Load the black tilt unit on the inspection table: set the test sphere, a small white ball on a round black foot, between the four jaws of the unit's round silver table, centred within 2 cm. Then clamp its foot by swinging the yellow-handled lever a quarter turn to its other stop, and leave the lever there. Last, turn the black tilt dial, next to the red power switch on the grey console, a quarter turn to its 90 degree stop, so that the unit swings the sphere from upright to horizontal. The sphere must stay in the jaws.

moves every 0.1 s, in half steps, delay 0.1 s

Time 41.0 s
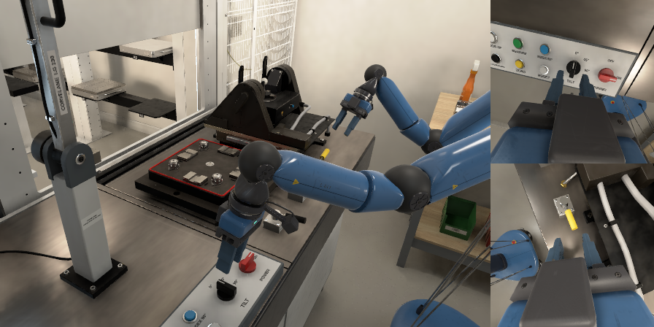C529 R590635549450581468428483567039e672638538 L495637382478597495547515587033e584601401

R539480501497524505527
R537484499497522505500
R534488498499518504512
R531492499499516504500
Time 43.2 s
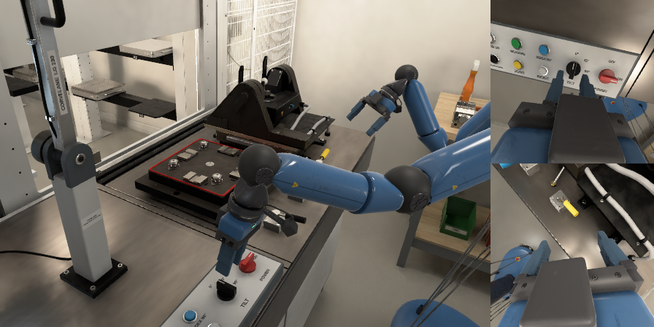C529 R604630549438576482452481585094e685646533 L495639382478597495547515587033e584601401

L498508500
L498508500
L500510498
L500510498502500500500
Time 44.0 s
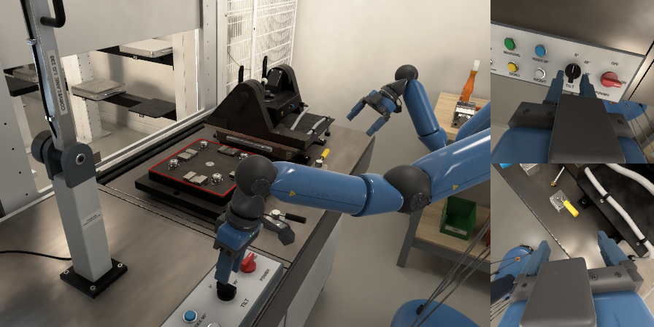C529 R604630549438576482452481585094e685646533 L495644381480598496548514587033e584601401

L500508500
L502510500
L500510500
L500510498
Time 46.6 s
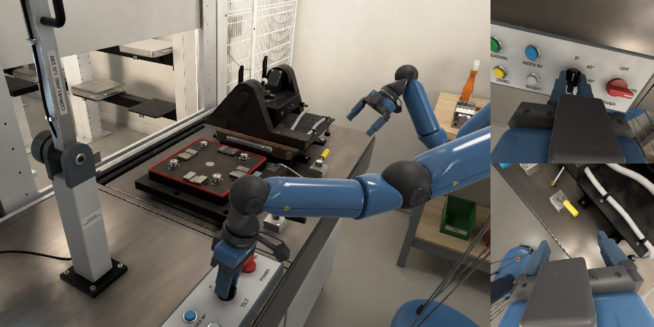C529 R604630549438576482452481586094e685646533 L494653380483598496548512587024e583598400

hold
L500500500500500502496
L500500500
L500500500500500500496
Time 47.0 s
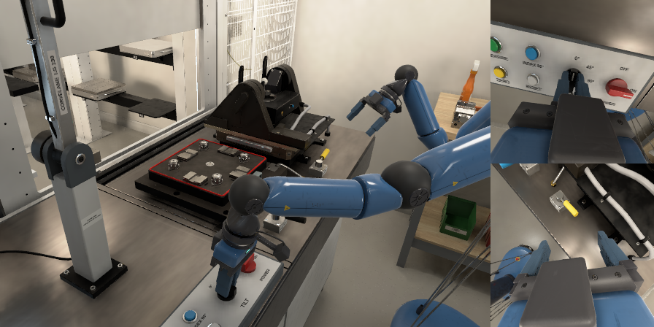C529 R604630549438576482452481585094e685646533 L494653380482598496548512587016e583599400

hold
L500500500500500500496
hold
hold
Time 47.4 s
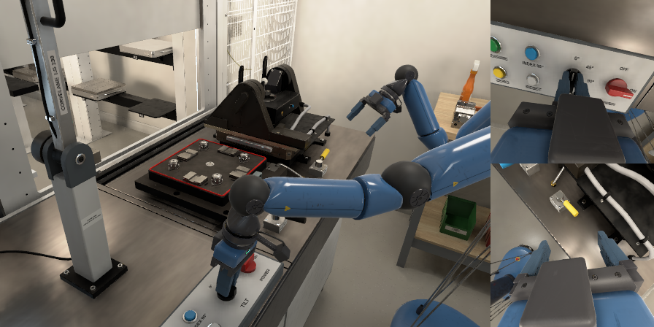C529 R604630549438576482452481585094e685646533 L494653380482598496548512587014e583598400

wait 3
L500500498498504500500
L500498498498508500500
L501498498496514499500
L501498498494518499500
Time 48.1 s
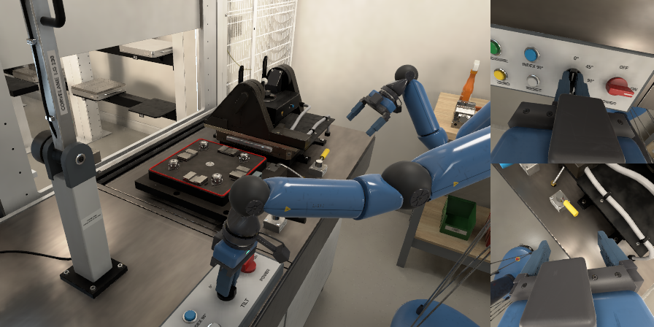C529 R604630549438576482452481586094e685646533 L494653381482598497552512585014e583598400

L500498498494522499500
L500498498494524499500
L500498498494518501500
L500498498494512501500
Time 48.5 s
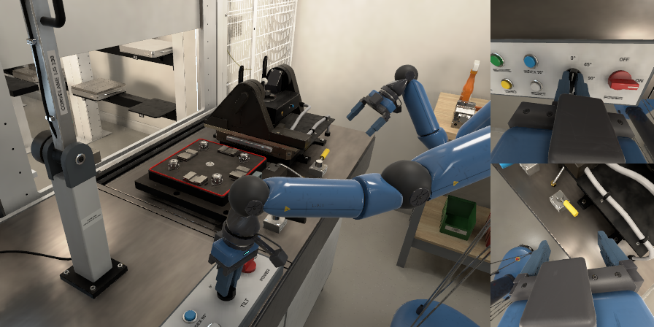C529 R604630549438576482452481585094e685646533 L494653381482598497565514575014e582598400

L500500498496510501500
L500500498496508501500
L500500498496508501500
L500500498496510501500
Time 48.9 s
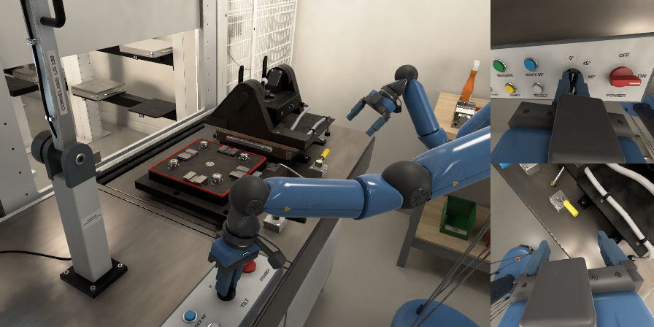C529 R604630549438576482452481585094e685646533 L494653381482598497570515570014e583598400

L500498498494516499500
L500498498494524499500
L500498498492526500500
L499498496492526502500
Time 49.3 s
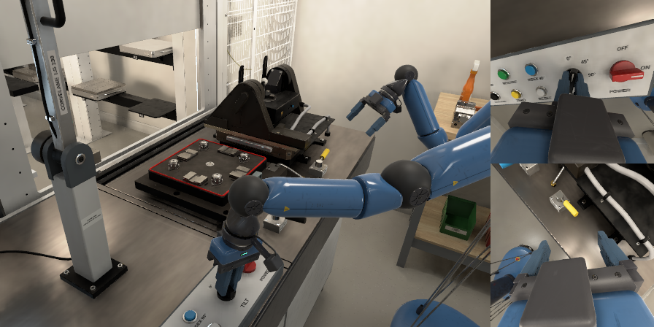C529 R604630549438576482452481585094e685646533 L494653381483598497580515558015e582597400

L499498496492526502500
L497498497492526500500
L497498497492526500500
L497498497494526501500
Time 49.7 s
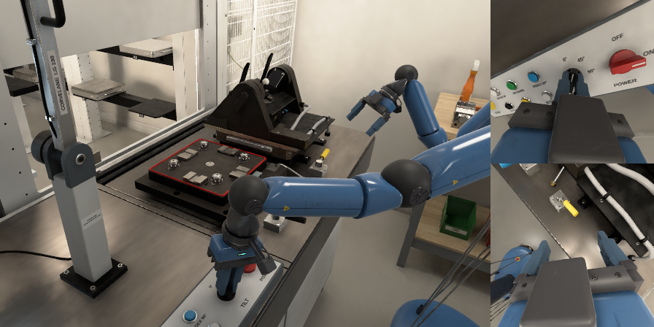C529 R604630549438576482452481586094e685646533 L494653381483599497590517541015e582597400

L497498497494528501500
L499498496492528502500
L499496496492526502500
L497496497492526502500
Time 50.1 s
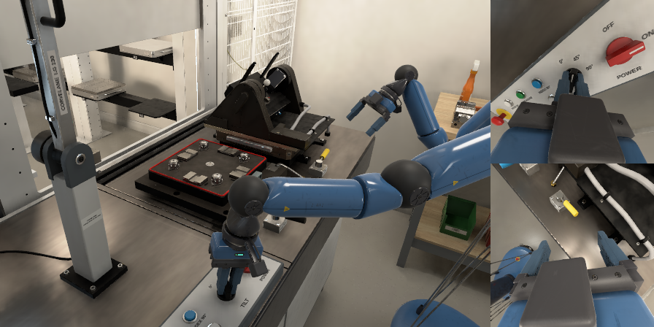C529 R604630549438576482452481586094e685646533 L495654381483599497596517520015e582597400

L498496499492526502500
L498496499492526502500
L498496499494526501500
L498496499494526501500
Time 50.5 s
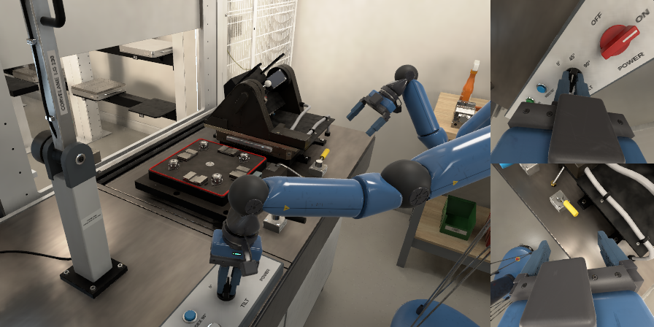C529 R604630549438576482452481585094e685646533 L495653381483599496599517500015e582598400

L497498497495528503500
L497498497495528503500
L497498497494526501500
L495500497494526501500
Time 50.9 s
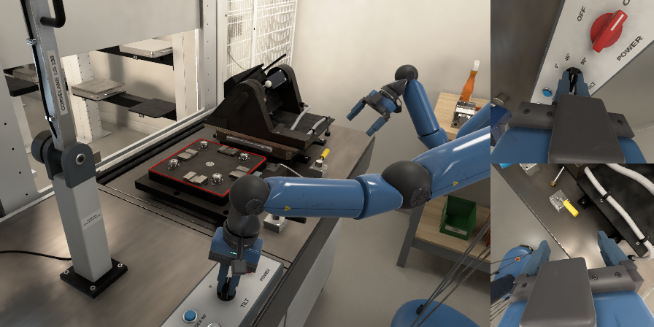C529 R604630549438576482452481586094e685646533 L495653381483598497596516479015e583598400

L495500497494522501500
L495500497497518503500
L495502497497516503500
L493502498497514503500
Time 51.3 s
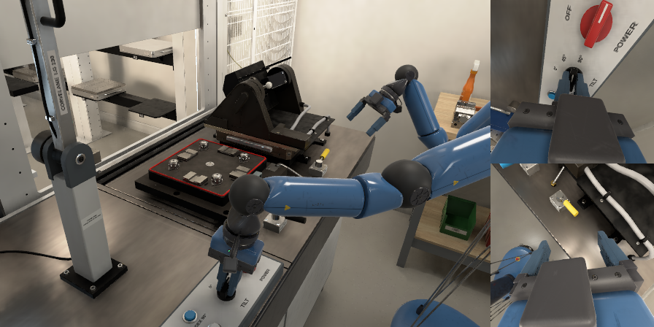C529 R604630549438576482452481586094e685646533 L495653381483598496592514463014e582598400

L493502498497512503500
L493502498499508502500
L493502498499504502500
hold
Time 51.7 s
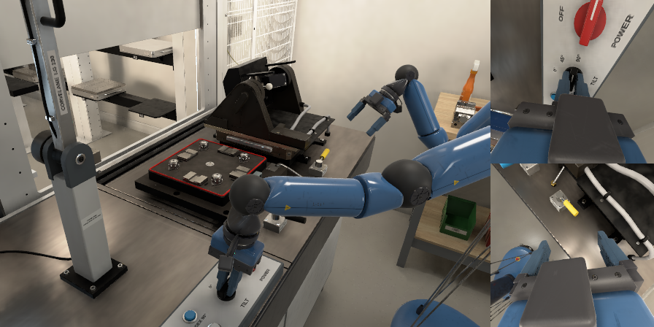C529 R605630549438576482452481586094e685646533 L495653381483598496588514455014e582598400

hold
hold
hold
hold
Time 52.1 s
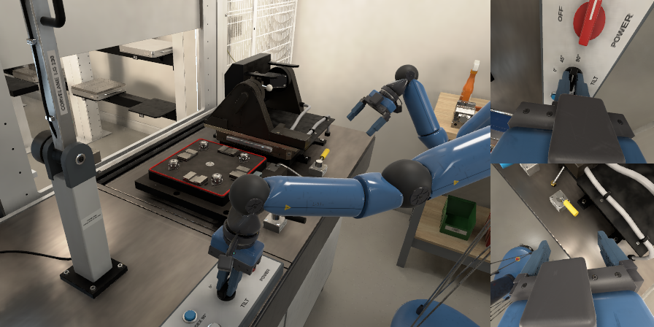C529 R605630549438576482452481586094e685646533 L495653381483598496588513455014e582598400

hold
hold
L493502498499502502500
L495502497499504502500
L496502499499504502500
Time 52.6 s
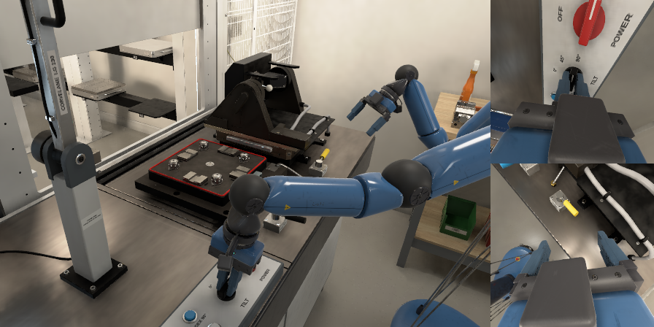C529 R605630549438576482452481586094e685646533 L495653381483598496588513454014e582597400

L496502499499504502500
L496502499499504502500
L496502499499504502500
L498502499499506502500
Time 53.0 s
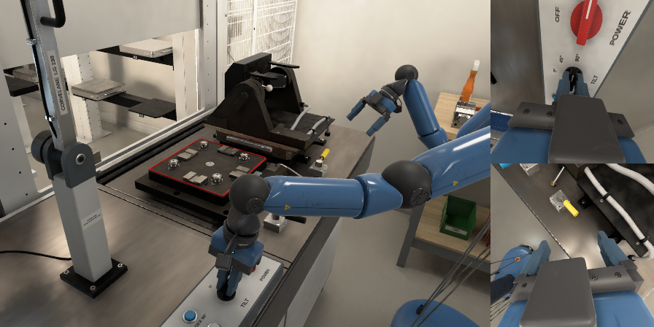C529 R604630549438576482452481585094e685646533 L495653381483598496586513451014e583598400

L498502499500506502500
L500500500500500500500
hold
hold
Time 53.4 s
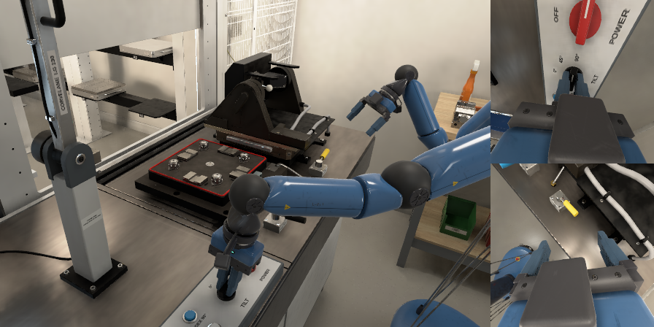C529 R604630549438576482452481586094e685646533 L495653381483598495586512450014e583598401

hold
hold
L500500498500500500520
hold
hold
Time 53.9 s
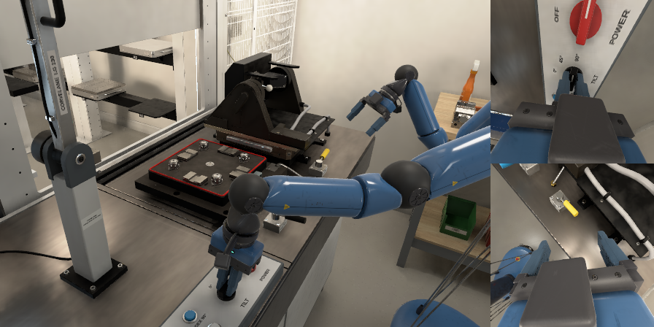C529 R604630549438576482452481586094e685646533 L495653381484599495586512450014e582598401

hold
L500500500
hold
L500498502
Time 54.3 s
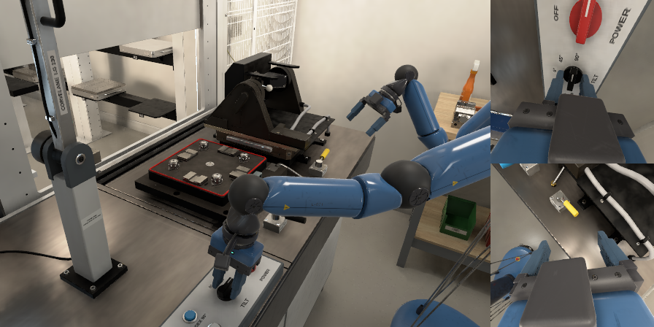C529 R604630549438576482452481585094e685646533 L495653380483599495586512450034e582598401

L500490502
L503480503
L507468502
L508462500500500500508
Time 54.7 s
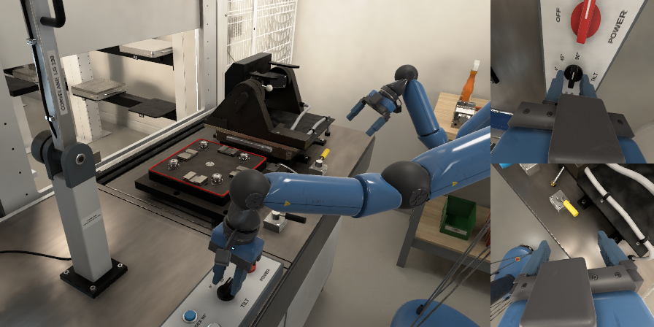C529 R604630549438576482452481586094e685646533 L495650381483598495586512450034e583598401

L508456500
L509454504500500500523
L509450504
L509450504502500500521
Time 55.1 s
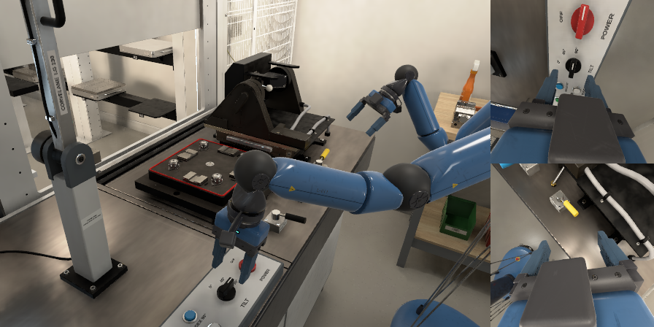C529 R604630549438576482452481585094e685646533 L497640381483598495586512450057e583600401

L511452502
L512456499500500500523
L510458500
L506462501
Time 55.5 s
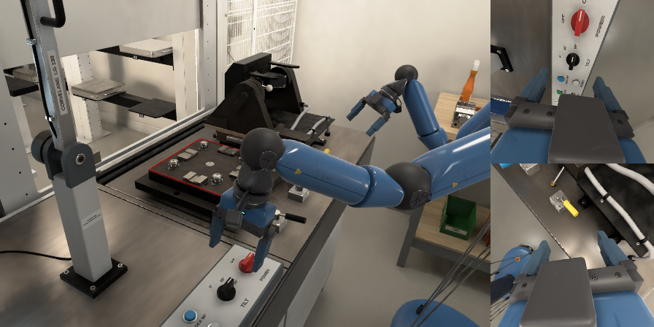C529 R604630549438576482452481585094e685646533 L499630382483598496586513450094e583599401

L502470501
L502478501
hold
L500496500
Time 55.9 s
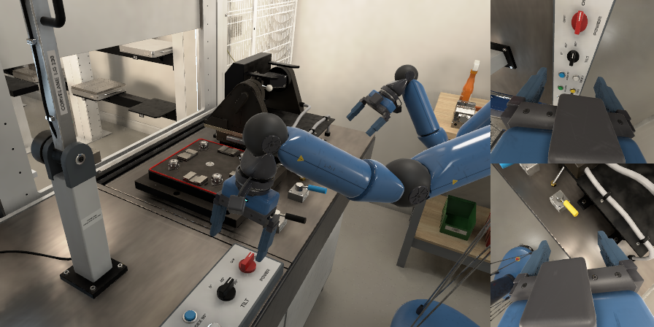C529 R604630549438576482452481585094e685646533 L500624382483598496586513450094e582597400

hold
hold
hold
hold
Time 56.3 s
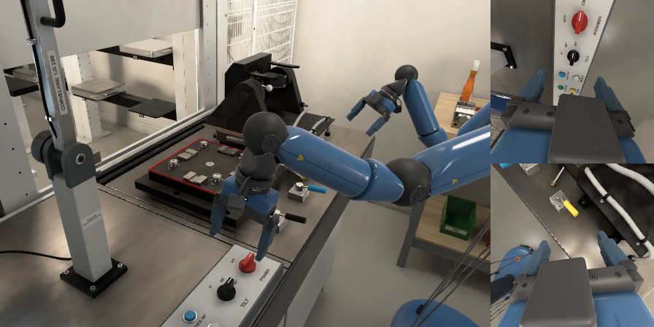C529 R604630549438576482452481585094e685646533 L500624382483598496586513450094e582597400

hold
hold
hold
hold
